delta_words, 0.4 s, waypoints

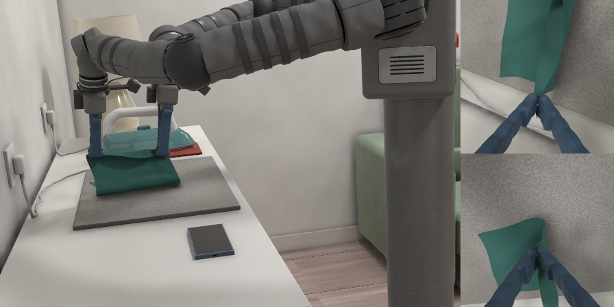R -192 346 1520, -16 99 -3, 21 1 -98, 2. L -344 325 1476, -15 95 26, 22 29 -93, 0. Camera 1251, -2 24 97, 100 8 0

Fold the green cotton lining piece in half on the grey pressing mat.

R left 12 down 13 away 57 tipnear 2 cw 1 tipleft 3 close 1 L left 15 down 16 away 70 tipaway 8 tipleft 5 open 4
